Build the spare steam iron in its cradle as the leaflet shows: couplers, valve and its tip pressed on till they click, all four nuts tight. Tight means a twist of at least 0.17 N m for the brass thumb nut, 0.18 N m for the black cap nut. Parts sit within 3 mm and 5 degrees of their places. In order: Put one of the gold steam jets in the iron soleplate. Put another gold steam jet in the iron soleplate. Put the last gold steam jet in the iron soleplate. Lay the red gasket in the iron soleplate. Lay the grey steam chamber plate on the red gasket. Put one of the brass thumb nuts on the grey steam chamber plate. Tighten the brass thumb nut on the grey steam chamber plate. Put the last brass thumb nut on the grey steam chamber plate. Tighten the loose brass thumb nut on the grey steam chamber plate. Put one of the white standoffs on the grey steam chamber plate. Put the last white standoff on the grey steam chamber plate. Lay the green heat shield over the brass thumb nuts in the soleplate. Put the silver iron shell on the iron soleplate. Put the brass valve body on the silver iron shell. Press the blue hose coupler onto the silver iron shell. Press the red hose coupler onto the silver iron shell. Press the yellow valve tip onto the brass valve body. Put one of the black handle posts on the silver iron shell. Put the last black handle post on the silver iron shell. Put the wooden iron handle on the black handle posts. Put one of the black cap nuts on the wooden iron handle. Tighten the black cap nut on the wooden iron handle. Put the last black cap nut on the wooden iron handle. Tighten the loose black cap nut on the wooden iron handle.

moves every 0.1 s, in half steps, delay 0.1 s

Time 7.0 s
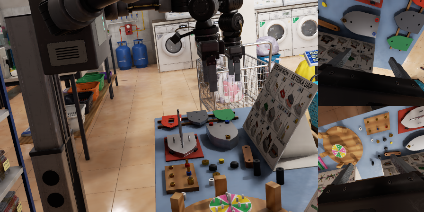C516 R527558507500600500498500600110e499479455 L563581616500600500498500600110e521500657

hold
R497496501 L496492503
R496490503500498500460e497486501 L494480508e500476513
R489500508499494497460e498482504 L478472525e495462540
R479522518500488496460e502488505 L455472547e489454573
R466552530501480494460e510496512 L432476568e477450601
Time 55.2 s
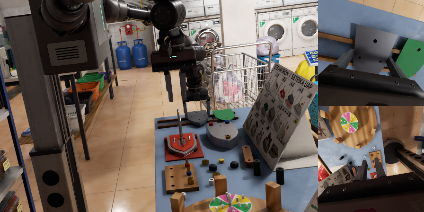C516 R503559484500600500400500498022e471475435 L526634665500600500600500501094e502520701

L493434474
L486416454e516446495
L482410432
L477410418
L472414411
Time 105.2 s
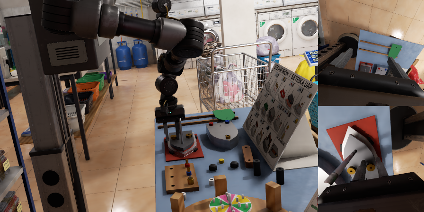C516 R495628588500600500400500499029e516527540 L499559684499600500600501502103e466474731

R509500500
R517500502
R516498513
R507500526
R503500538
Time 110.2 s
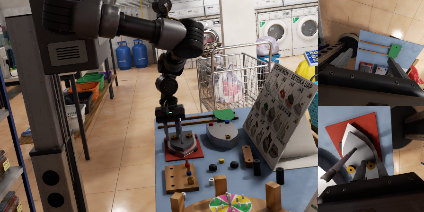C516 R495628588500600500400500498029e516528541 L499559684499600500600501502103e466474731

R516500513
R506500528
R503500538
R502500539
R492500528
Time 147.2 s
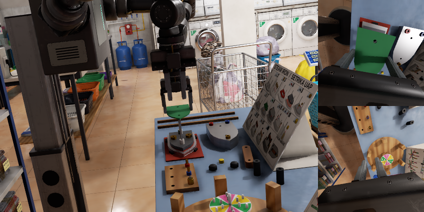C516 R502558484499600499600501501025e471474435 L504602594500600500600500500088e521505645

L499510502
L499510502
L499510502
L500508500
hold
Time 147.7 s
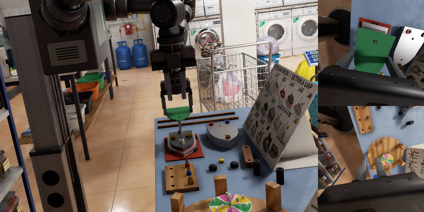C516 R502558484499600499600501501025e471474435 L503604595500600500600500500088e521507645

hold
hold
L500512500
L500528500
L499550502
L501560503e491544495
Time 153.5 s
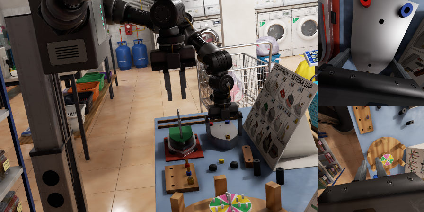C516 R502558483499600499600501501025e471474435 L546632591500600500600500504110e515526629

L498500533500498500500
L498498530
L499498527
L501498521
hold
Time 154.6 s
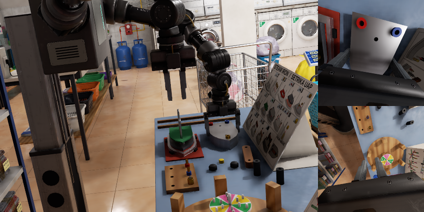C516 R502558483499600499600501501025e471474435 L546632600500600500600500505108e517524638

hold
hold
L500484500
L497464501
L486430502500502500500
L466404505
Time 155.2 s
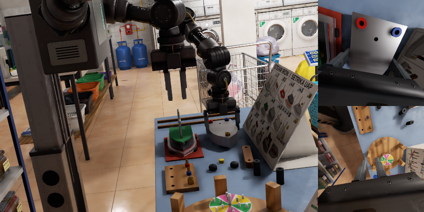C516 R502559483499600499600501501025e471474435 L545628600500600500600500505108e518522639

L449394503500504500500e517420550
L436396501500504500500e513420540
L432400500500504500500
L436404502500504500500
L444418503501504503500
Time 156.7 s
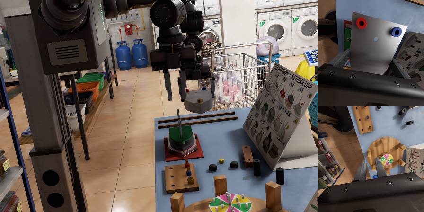C516 R502558484499600499600501501025e471474435 L524594601500600500600500500108e522496654

L449496480e501498480
L429498472e503502468
L424498469500502500500e503506459
L427500471e501510460
L446510478e500516470
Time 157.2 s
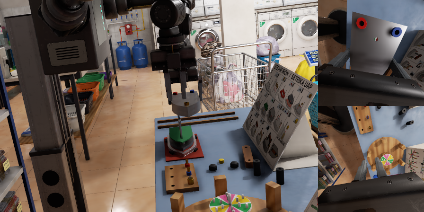C516 R502558483499600499600501501025e471474435 L510594595500600500600500500108e522497648

L465524489e499524477
L482540495e498538487
L493550501e497538492
L497542501e497532496
L500526500
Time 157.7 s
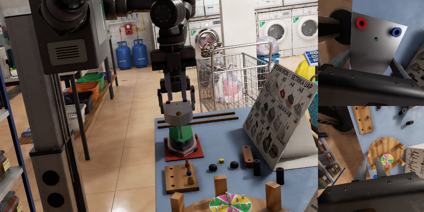C516 R502559484499600499600501501025e471474435 L503603593500600500600500500108e521504643

L501510498
L500502500
hold
hold
L500500500
L498504499
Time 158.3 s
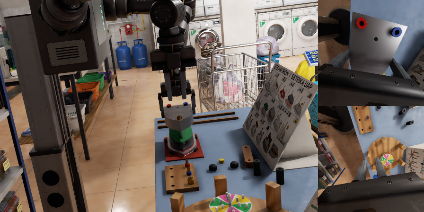C516 R502558484499600499600501501025e471474435 L503606593500600500600500500108e521507643

L498508499
L498508499
L500506500
hold
hold
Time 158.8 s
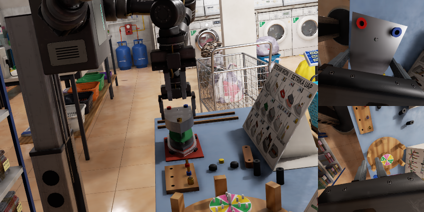C516 R502558483499600499600501501025e471474435 L503608593500600500600500499108e521509643

hold
L498510499
L498526499
L498546499
L498566499
L498572499
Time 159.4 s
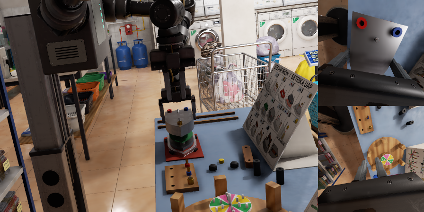C516 R502558484499600499600501501025e471474435 L503613593500600500600500500108e520512642

L498554499
L498538499
L496528500
L497520501e497510494
L499516502
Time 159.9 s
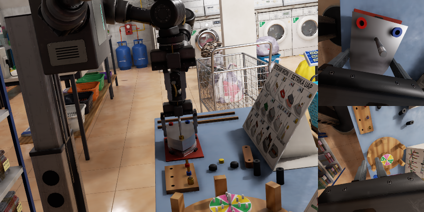C516 R502558484499600499600501501025e471474435 L503626593500600500600500500108e518523642

hold
L499502502
hold
hold
hold
L500498500
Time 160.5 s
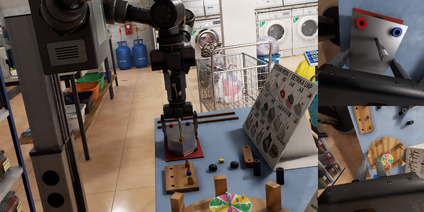C516 R502558483499600499600501501025e471474435 L503627593500600500600500500108e518524641

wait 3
L500500500500500500514
hold
R499498502 L499494502
R499492502500498500500 L498482504
R501496507500496500512 L501464512
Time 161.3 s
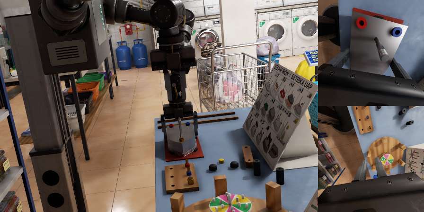C516 R502558484499600499600501501025e471474435 L503627593500600500600500499110e518523641

R502516514500490500500 L499444531
R504546522500484500500 L499434554
R506574532500478500500 L498436580
R506592539501474498500 L498440594e504442592
R506602544501470498500 L497442600e496442597
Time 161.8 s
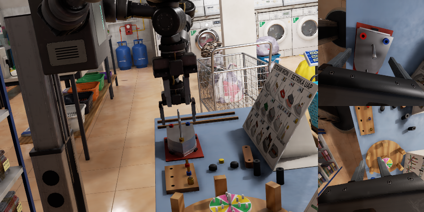C516 R503566487499600499599501511037e477476438 L503614602500600500600500500110e520514652

R504604545501470498500 L495440599e488440595
R503604542501470498500 L493440600e480442603
R504602540501470498500e551580536 L494440601e472440605
R503602542501470498500 L495438604
R501600546503470499500 L499438601
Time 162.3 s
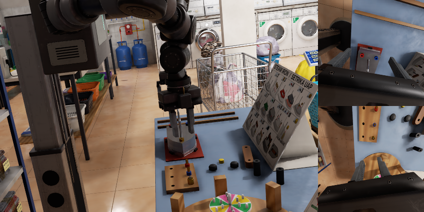C516 R504591498500600499593500536037e493491447 L503599627500600500600500499110e517499677

R503602547503470499500 L497438600
R504596540501472498500 L498440598
R502584530501478498500 L495438599
R501568519500486500500 L493436600e411450600
R500546509 L490436596e404452592
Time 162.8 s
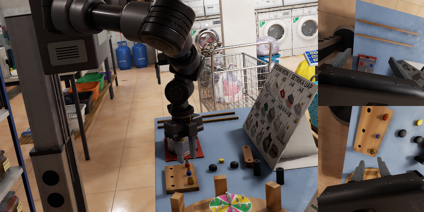C516 R505615508500600500582500557037e501511458 L502584652500600500600500499110e502486705

R499528502 L490432596e397456584
R498512499501500498500 L490430592
L490430583
L489436573
R500500500 L490448558
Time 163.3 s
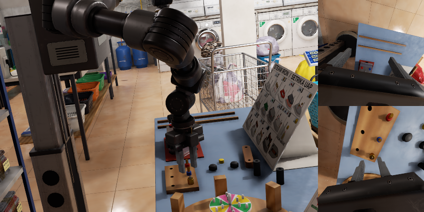C516 R505622509500600500581500559037e502516459 L500567675500600500600500499110e477476726

L492464541
L497480523
L499492511
hold
hold
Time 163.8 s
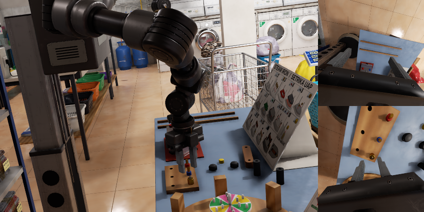C516 R505622509500600500581500559037e502516459 L499559684500600500600500499110e466475732

R502514501
R504528502
R504544502
R503548499
R500542500
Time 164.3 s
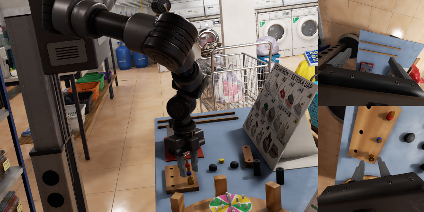C516 R505627509500600500581500559037e502519461 L499559684500600500600500499110e466475732

R500530500
hold
R500506500
hold
R498500499500500500476
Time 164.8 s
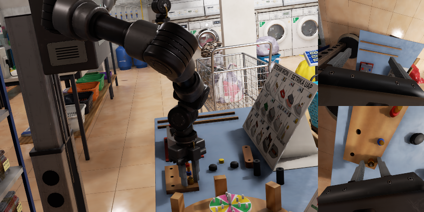C516 R506634509500600500581500559037e501523462 L499559684500600500600500499110e466475732

hold
hold
R500500500 L500498500
hold
hold
R500500500500500500493
R500500500500500500504
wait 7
R500484500
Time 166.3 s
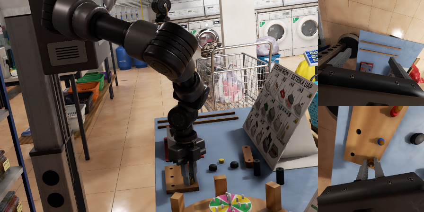C516 R505634509500600500581500559017e501523462 L499559684500600500600500499110e466475732

R500466500e505472494
R499440502e508456493
R499428511e513450498
R498434533
R499452558
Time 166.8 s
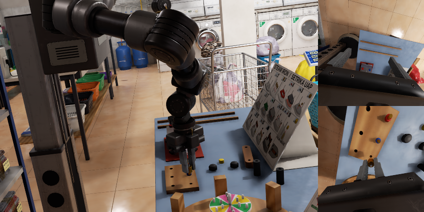C516 R505622510501600500581499559017e502516461 L499559684500600500600500499110e466475732

R497470588
R493480612
R491486624
R493486625e552502629
R494486623
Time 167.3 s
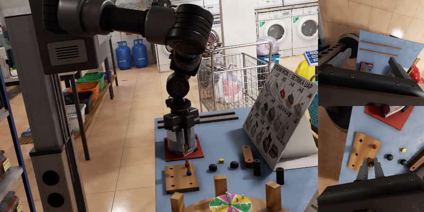C516 R504615535500600500581500559017e514515480 L499559684500600500600500500110e466475732

R495484622
R495486617
R495492608
R497500591
R498510569
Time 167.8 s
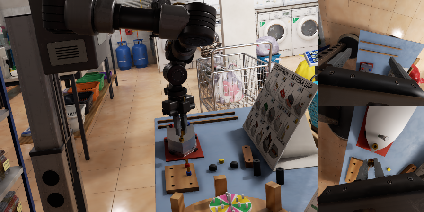C516 R504613563500600500581500559017e522515510 L499559684500600500600500499110e466475732

R498518538
R499522515
R500516500
hold
hold
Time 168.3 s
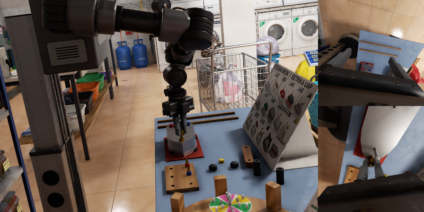C516 R504616570500600500581500559017e521519520 L499559684500600500600500499110e466475732

hold
R499500502500500500490
R497504501
R497506501
R497506501
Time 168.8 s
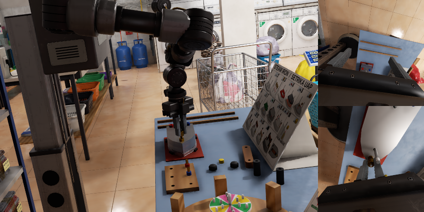C516 R503617570500600500581500559017e521519520 L499559684500600500600500499110e466475732

hold
R499502502
R500502500
R500504500
hold
R500504500
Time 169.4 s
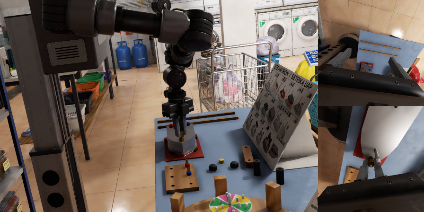C516 R503618570500600500581500559017e521520520 L499559684500600500600500499110e466475732

R500502500
R500504500
R500508500
R500510500
R500510500
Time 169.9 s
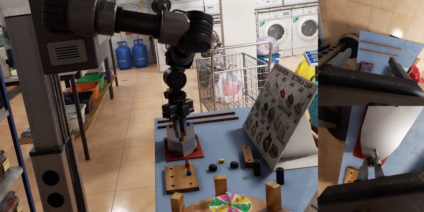C516 R503619571500600500581500559017e521521520 L499559684500600500600500499110e466475732

R500508500
R500500500
hold
hold
hold
